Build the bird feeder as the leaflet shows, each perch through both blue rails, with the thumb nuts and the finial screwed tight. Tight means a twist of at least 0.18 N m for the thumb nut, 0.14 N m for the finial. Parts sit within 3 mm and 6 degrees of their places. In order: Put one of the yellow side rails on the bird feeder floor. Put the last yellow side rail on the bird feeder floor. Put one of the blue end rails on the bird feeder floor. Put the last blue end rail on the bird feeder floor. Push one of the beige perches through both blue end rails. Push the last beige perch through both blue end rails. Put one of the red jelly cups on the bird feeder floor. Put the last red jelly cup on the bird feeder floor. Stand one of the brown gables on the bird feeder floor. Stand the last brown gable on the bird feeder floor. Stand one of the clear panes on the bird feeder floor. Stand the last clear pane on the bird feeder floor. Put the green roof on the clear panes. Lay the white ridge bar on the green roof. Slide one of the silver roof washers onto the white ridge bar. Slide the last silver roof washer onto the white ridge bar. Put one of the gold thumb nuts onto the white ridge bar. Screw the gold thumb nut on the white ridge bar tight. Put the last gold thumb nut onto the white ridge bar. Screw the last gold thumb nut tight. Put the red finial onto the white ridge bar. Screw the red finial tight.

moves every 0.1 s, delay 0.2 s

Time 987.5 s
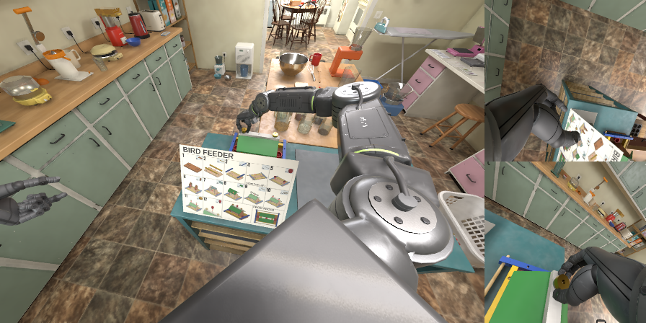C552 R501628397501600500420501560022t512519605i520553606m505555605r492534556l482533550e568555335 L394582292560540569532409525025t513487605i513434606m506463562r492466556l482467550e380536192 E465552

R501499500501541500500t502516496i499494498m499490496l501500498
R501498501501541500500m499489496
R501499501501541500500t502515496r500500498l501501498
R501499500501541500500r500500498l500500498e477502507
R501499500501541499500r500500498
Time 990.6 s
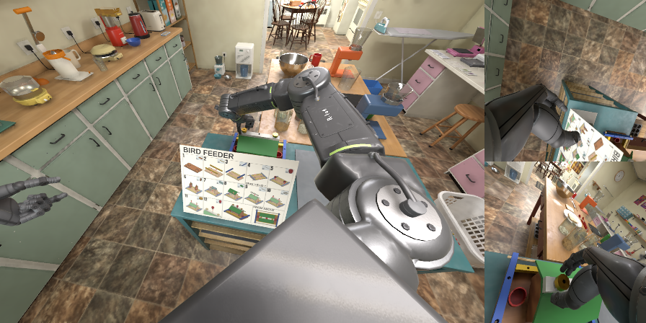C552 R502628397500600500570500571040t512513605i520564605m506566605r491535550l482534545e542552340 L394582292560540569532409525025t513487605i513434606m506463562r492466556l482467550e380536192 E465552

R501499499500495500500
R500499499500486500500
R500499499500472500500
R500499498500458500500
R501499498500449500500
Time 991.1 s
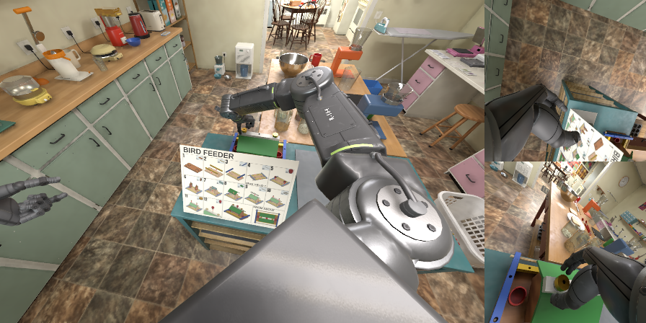C552 R502628397500600500563500578042t512512605i520566606m506567605r492534555l482533550e544551340 L394582292560540569532409525025t513487605i513434606m506463562r492466556l482467550e380536192 E465552

R502500498500444500500
R502500498500443501500
R501499498500442501500
R500498498500445501500e527505492
R501498498500449501500
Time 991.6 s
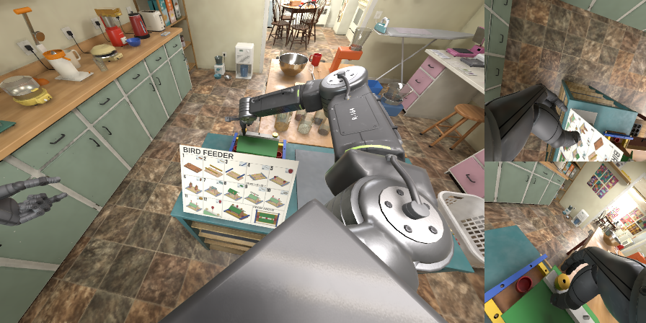C552 R501628397501600500489501599042t512512605i520567606m506567605r492534555l482533550e560550338 L394582292560540569532409525025t513487605i513434606m506463562r492466556l482467550e380536192 E465552

R501499499500453501500
R501498500501455501500
R500498501501456501500e500525499
R500499500500455502500
R500499499499450502500
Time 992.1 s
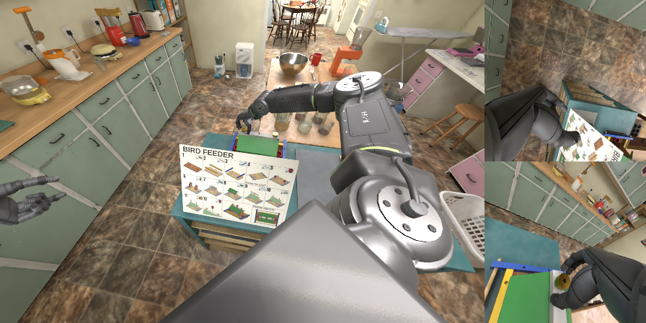C552 R502628397502600500424502565042t512512605i520567606m506567605r492534555l482533550e568551335 L394581292560540569532409525025t513487605i513434606m506463562r492466556l482467550e380535192 E465552

R500498498500449502500
R499498497500455502500
R499498497500468502500
R499499497500482501500
hold
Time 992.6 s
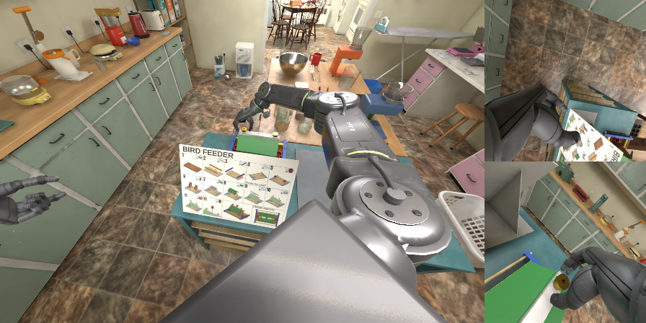C552 R501627397500600500400500500042t512512605i520567606m506567605r492534555l482533550e560563336 L394581292560540569532409525025t513487605i513434606m506463562r492466556l482467550e380535192 E465552

R501499498
hold
Rt500502500i500498500m500498500
Rt500505500i500495500m500495500
Ri500495500
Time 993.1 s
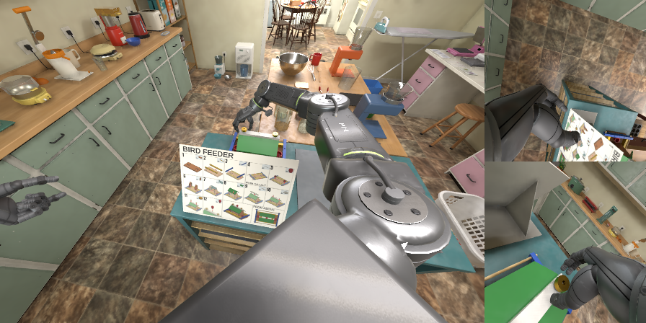C552 R501627396499600500401499489042t512512605i520567606m506567605r492534555l482533550e555564337 L394581292560540569532409525025t513487605i513434606m506463562r492466556l482467550e380535192 E465552

Rt500505500i500494500m500495500
Rt500505500i500494500m500495500
Ri500494500m500495500
Rt500504500i500494500m500495500
Rt500505500i500494500m500495500
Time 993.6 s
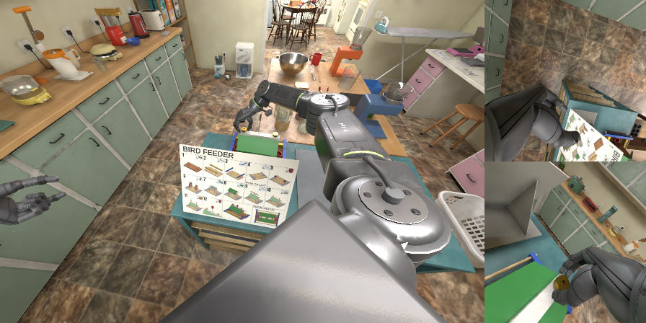C552 R501627396499600500401499489028t512519605i520558606m506560605r492534555l482533550e555564337 L394581292560540569532409525025t513487605i513434606m506463562r492466556l482467550e380535192 E465552

Rt500505500i500494500m500495500
Rt500499500i500494500m500495500
Rt500503499i500497499m500499499
Rt501510497i499496498m500497498r500500499l500500499
Rt501518495i499495497m499496497r500500497l500500498
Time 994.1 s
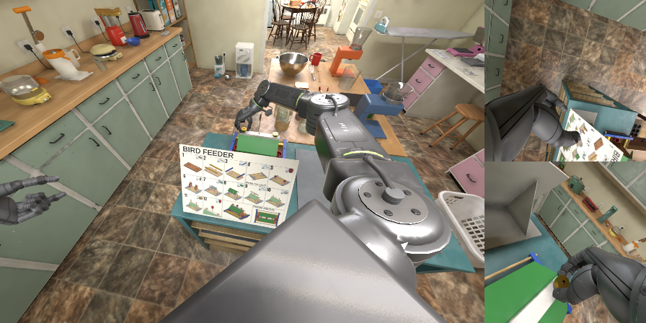C552 R501627396499600500401499489020t513520605i520551606m506554606r492534555l482533550e555564337 L394581292560540569532409525025t513487605i513434606m506463562r492466556l482467550e380535192 E465552

Rt501518495i499493498m499494498
Ri499492498l501500498
R500498499500505500500t501515496r500500498l501500498
R500498499500513500500i498492497r500500498e512493498
R501499499501523499500m500493497r500500498l500500498
R501499499501532500500
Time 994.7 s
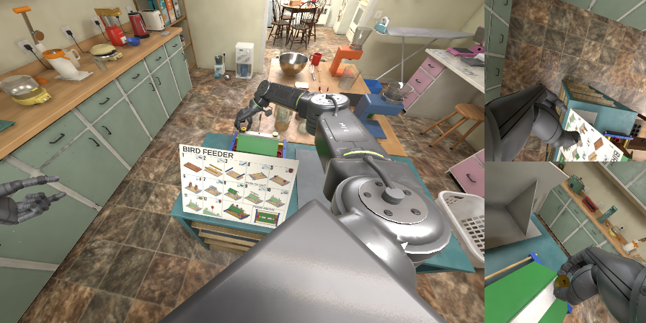C552 R501627396500600499400499491017t513523604i521551606m505554605r492534552l483533548e555564337 L394581292560540569532409525025t513487605i513434606m506463562r492466556l482467550e380535192 E465552

R501499499500537500500r500500498l500500498
R501499499500539500500
R500500499500540500500
R499500499500540501500r500501498l500501499e505478500
R499500498500540501500
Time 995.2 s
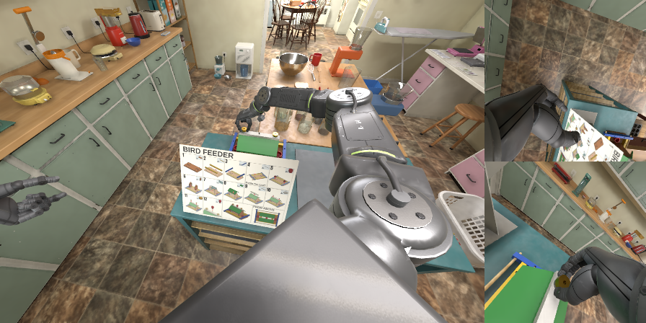C552 R501627397501600500407501536017t512523604i520551605m505554605r492534549l483533545e566559335 L394581292560540569532409525025t513487605i513434606m506463562r492466556l482467550e380536192 E465552

R499500498500540501500
R500500499500540500500
R500499499501540500500t504515496r499501499l500501499
R501499500501541500500
R501500500501541500500
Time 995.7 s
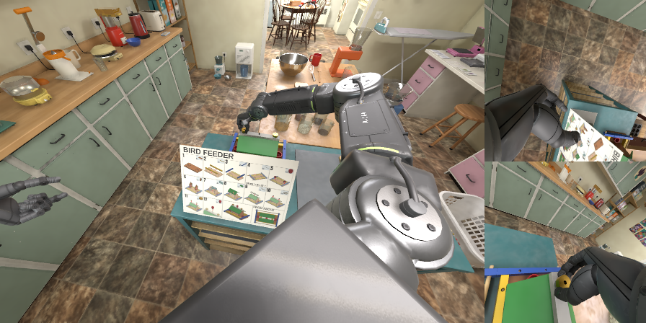C552 R501628397500600499444501583017t511523604i520551605m505554605r492535548l482534544e568552335 L394582292560540569532409525025t513487605i513434606m506463562r492466556l482467550e380536192 E465552

R501500500501541500500e477503507
R501500500500541500500
R500500499500541499500
R500499499500541499500
R501499499500541499500e465504506
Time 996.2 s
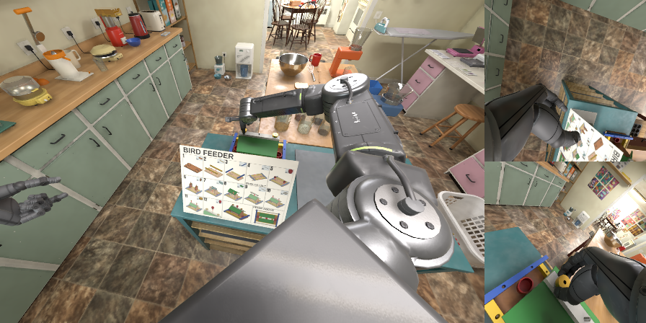C552 R501629397499600500502500600017t512523604i520551605m505554605r491535547l482535543e561553337 L394582292560540569532409525025t513487605i513434606m506463562r492466556l482467550e380536192 E465552

R501500498500540499500e460499506
R501499498499535499500e462495504
R501499498499528499500e467494502
R501499498499518500500
hold
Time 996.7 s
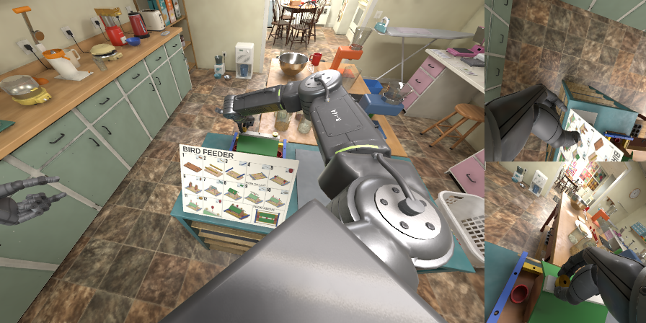C552 R501627397500600501558500581017t512523604i520551605m505554605r491535547l482535543e547552340 L394581292560540569532409525025t513487605i513434606m506463562r492466556l482467550e380535192 E465552

hold
hold
hold
Rt502513496i499494498m500494498r500501500
Rt501505499i500497499m500497499
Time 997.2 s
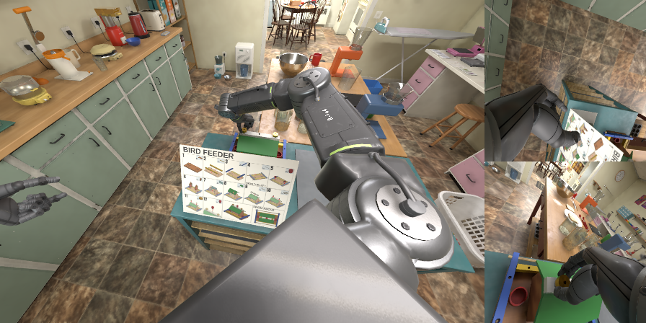C552 R501628397500600500570500571017t512523604i520551605m505554605r491536547l482535543e542552340 L394581292560540569532409525025t513487605i513434606m506463562r492466556l482467550e380536192 E465552

Rt500499500i500501500m500501500r500499500
Rm500501500r500499500
Rt500498500i499502500m500502500
Rt500498500i500502500m500502500
Rt500495500i500505500m500504500
Rt500491500i500514500m500510500r500498502l500498502
Ri500514499r500499505l500498505
Ri500509500m500506500l500500504
Rt501498500i500502500r500500503l500500502
Rr500500502l500500501
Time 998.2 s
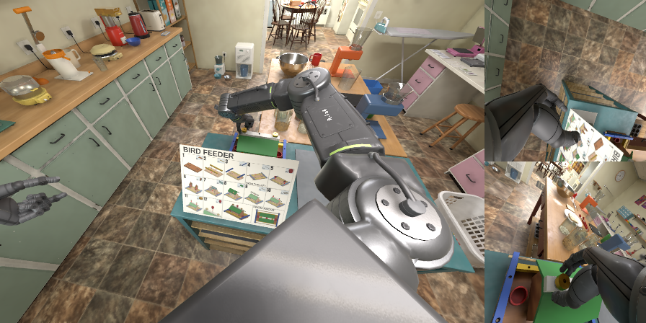C552 R501628397500600500570500571038t512514604i520565605m505565605r492534549l482533545e542552340 L394582292560540569532409525025t513487605i513434606m506463562r492466556l482467550e380536192 E465552

Rr500500502l500500501
R501499499500493500500
R501499499500482500500r500500503l501499502
R501499499500467500500r500500502l501499502e524492499
R501500499500455500500
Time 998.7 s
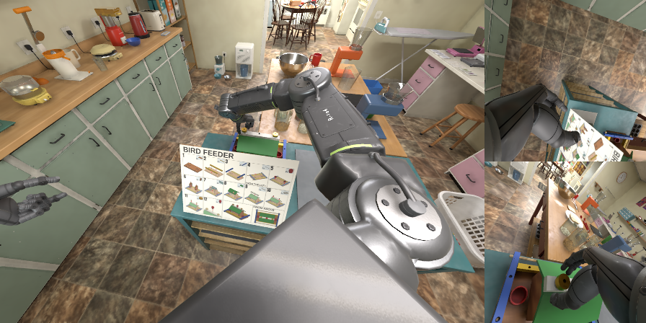C552 R501628397500600500567500575042t513512604i520567605m505567605r491534554l482534548e543552340 L394582292560540569532409525025t513487605i513434606m506463562r492466556l482467550e380536192 E465552

R501500498500447500500
R501500497500444501500e544503492
R501499497500443501500
R502498498500443501500
R502498499500446501500
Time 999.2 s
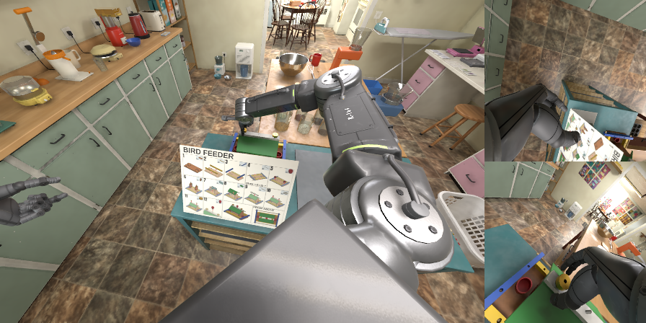C552 R501628397501600499501501600042t513512604i520567605m505567605r492534555l482533550e557550338 L394582292560540569532409525025t513487605i513434606m506463562r492466556l482467550e380535192 E465552

R502498500500451501500
R502498500501454502500
R501498500501456502500e506520497
R501498500501456502500
R501498499500453501500
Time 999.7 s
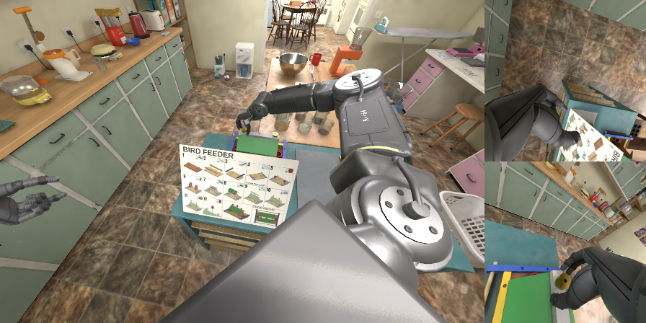C552 R502628396502600499430502571042t513512604i520567605m505567605r492534555l482533550e567550335 L394581292560540569532409525025t513487605i513434606m506463562r492466556l482467550e380536192 E465552

R500498499500449501500
R499498499500451502500
R499499499500458502500
R500499498500472502500
R501499498500485501500
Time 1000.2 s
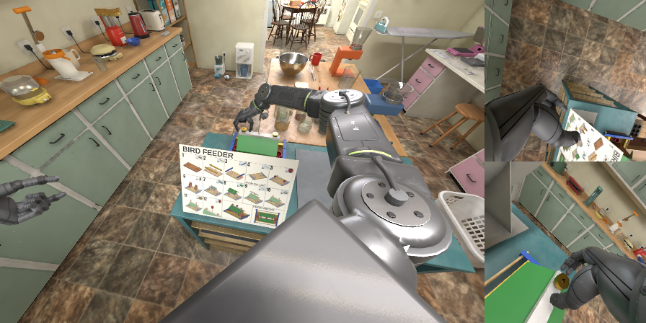C552 R502627397501600500400501508042t513512604i520567605m505567605r492534555l482533550e562561336 L394581292560540569532409525025t513487605i513434606m506463562r492466556l482467550e380535192 E465552

hold
hold
hold
hold
Rt500505500i500495500m500495500
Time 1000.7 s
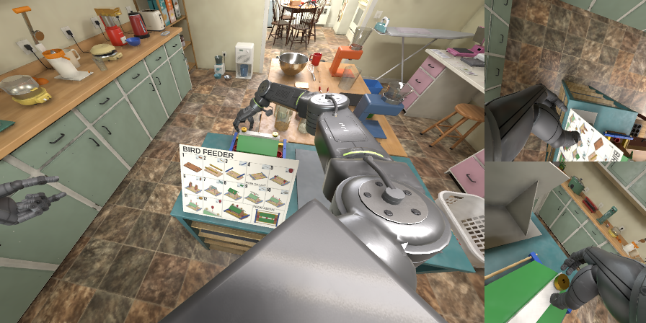C552 R502627397499600500401499489042t513512604i520567605m505567605r492534555l482533550e555564337 L394581292560540569532409525025t513487605i513434606m506463562r492466556l482467550e380535192 E465552

hold
R500499498t500505500i500495500m500495500
Rt500504500i500495500m500495500
Rt500504500i500495500m500495500
Rt500504500i500495500m500495500
Rt500504500i500495500m500495500
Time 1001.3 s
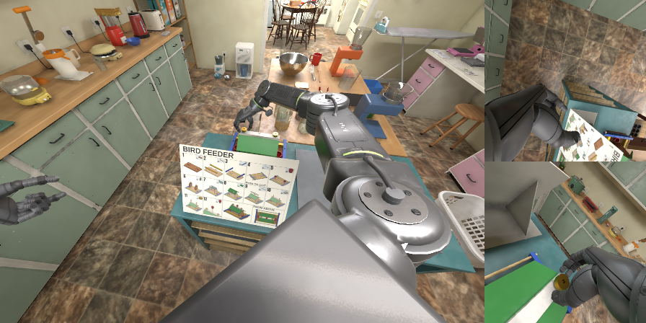C552 R502627397499600500401499489031t513517605i520561605m505561605r492534555l482533550e555564337 L394581292560540569532409525025t513487605i513434606m506463562r492466556l482467550e380535192 E465552

Rt500504500i500495500m500495500
Rt500505500i500495500m500495500
Rt499500500i500495500m500501500
R501499499500505499500t500502499i500499499m500499499
R501499499500511499500t500509498i499497499m500496498r500500499l500500499
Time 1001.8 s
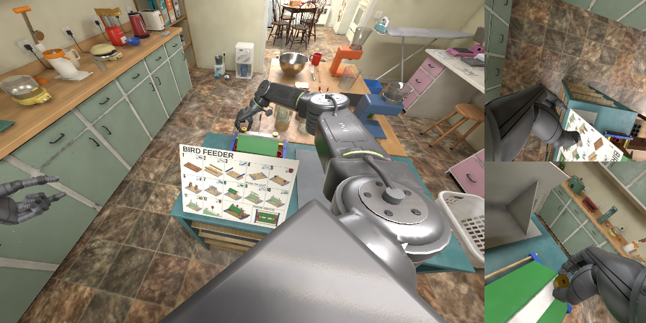C552 R502627397499600500401499489020t513522605i520554606m505555606r492534555l482533550e555564337 L394581292560540569532409525025t513487605i513434606m506463562r492466556l482467550e380535192 E465552

R501499499500521500500t501515496i499495498m500493498r500500497l500500498
R500499498500530500500t501512497m500494498e526488494
R500499498500537500500l501500498
R500500499501539500500t502512497i499494498m499493497r500500498l501500498
R500500499501540501500t502513496i499493498m499492497r500500498
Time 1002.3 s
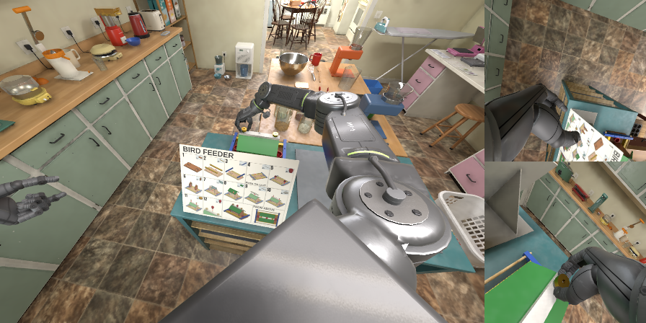C552 R502627397501600500401501511018t513523604i520553605m506555605r492534553l482533548e562562336 L394581292560540569532409525025t513487605i513434606m506463562r492466556l482467550e380535192 E465552

R500499498500540501500t502515496m499492497r500500498l500500498
R500499498500540501500r500500498l500500498e501478502
R500500498500540501500i498493498r500500498
R500500499500540501500r500500498l500501498
R500499499500540500500
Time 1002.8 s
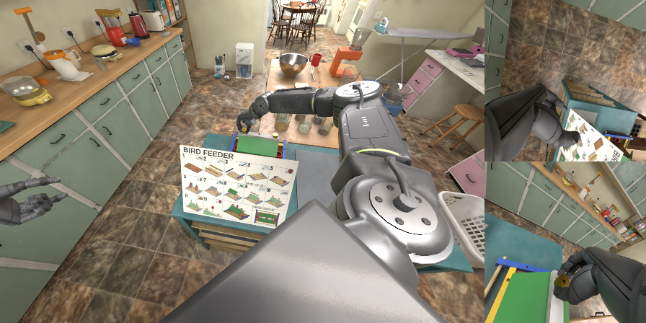C552 R502628397501600500425501566017t513523604i521552605m505554605r492534551l483533546e569554335 L394582292560540569532409525025t513487605i513434606m506463562r492466556l482467550e380536192 E465552

R500499500501540500500
R500500500501541500500r500501499l500501499
R500500500501541500500e478502507
R500500500500541499500
R500499500500541499500
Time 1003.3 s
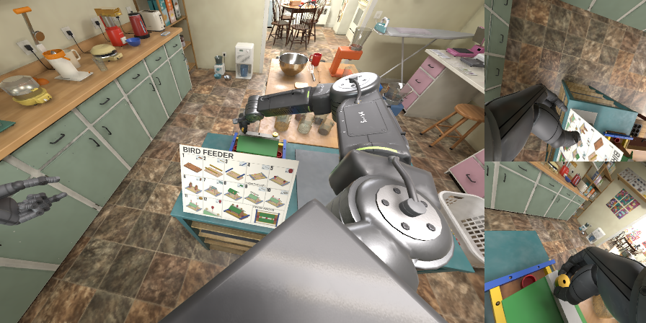C552 R501628397499600500475500597017t512524604i520552605m505554605r492534548l482534544e565552336 L394582292560540569532409525025t513487605i513434606m506463562r492466556l482467550e380536192 E465552

R501500500500541499500r500501499l500501500
R501499499500541499500
R501500499499541499500e459500506
R500499498499536499500e459495505
R500499498500530499500e463493503
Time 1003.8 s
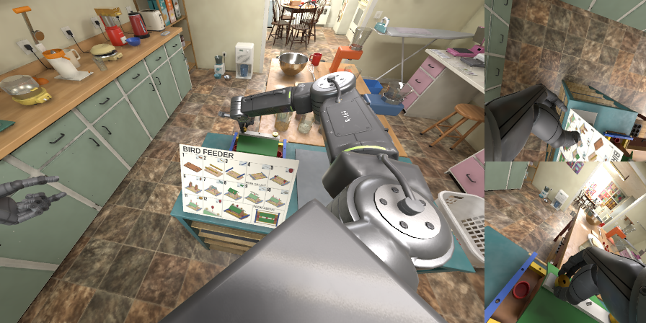C552 R501627397499600501536500593017t512523604i520552605m505554605r492535547l482535543e554553339 L394581292560540569532409525025t513487605i513434606m506463562r492466556l482467550e380535192 E465552

R500499498500520499500
hold
hold
hold
R501499498t502510497i499495498m500494498r500501500
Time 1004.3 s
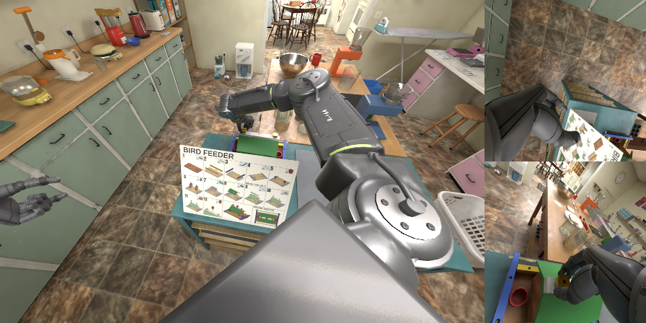C552 R501628397500600500570500572017t512524604i520552605m505554605r492535547l482535543e542552340 L394582292560540569532409525025t513487605i513434606m506463562r492466556l482467550e380536192 E465552

Rt500503500i500499500m500498500r500501500
Rt500499500i500501500m500501500r500499500
Rt500499500i500501500m500501500r500499500
Rt500498500i500502500m500502500
Rt500498500i500502500m500502500
Rt500494500i500508500m500506500r500500501l500500501
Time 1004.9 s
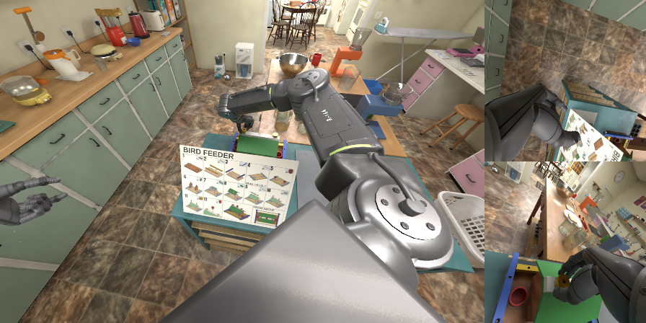C552 R501628397500600500570500571021t512522605i520554605m505556606r492535547l482535543e542552340 L394582292560540569532409525025t513487605i513434606m506463562r492466556l482467550e380536192 E465552

Rt500491500i500512500m500511500r500499503l500498502
Ri500510500m500508500l501498505
Rr500499506l500499503
Rl500500502
Rl500500501
R501499499500498500500l500500501
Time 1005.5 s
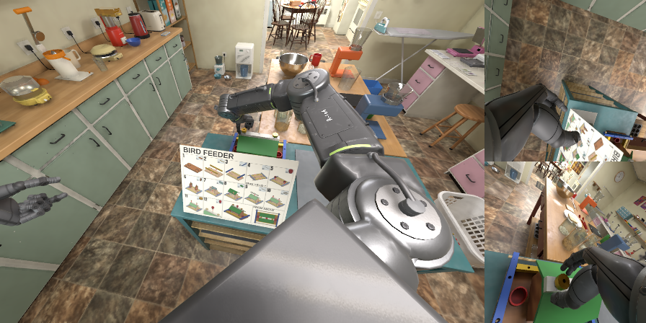C552 R501628397500600500570500571041t512513605i520566605m505566606r492534551l482533547e542552340 L394582292560540569532409525025t513487605i513434606m506463562r492466556l482467550e380536192 E465552

R501499499500490500500r500500501l500500501
R501499499500478500500m501500500l500500501e515493500
R501499499500464501500l500499502
R502500498500452501500
R502499497500446501500e545501494
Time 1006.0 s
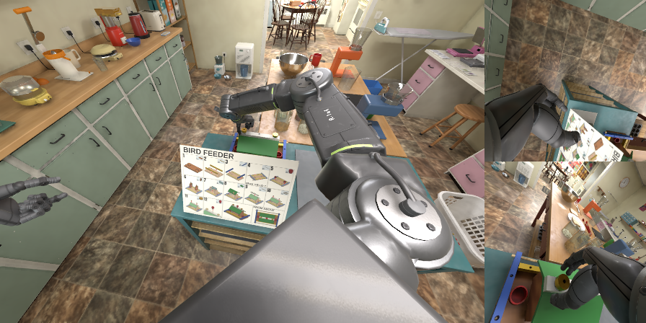C552 R501628397501600500562500579042t512512605i520567605m505566606r492533555l482534548e544551340 L394582292560540569532409525025t513487605i513434606m506463562r492466556l482467550e380536192 E465552

R502499497500443500500
R501498499500443500500
R501499499500443501500
R501499499500447501500
R502498499500452501500e513505495
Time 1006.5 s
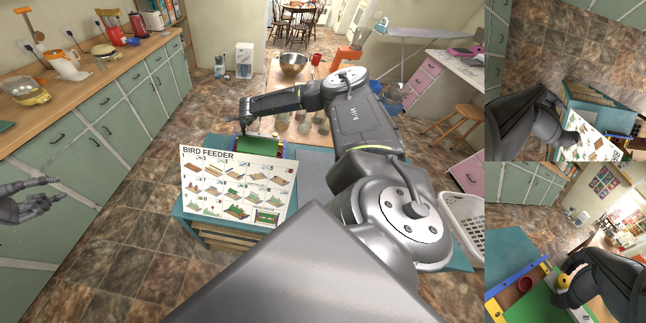C552 R501628397501600499487501599042t512512605i520567605m506566606r492533555l482533550e562550337 L394581292560540569532409525025t513487605i513434606m506463562r492466556l482467550e380536192 E465552

R502498500500455501500
R501498500500456502500
R501499500500456502500
R501499500500452502500
R500499499500448502500
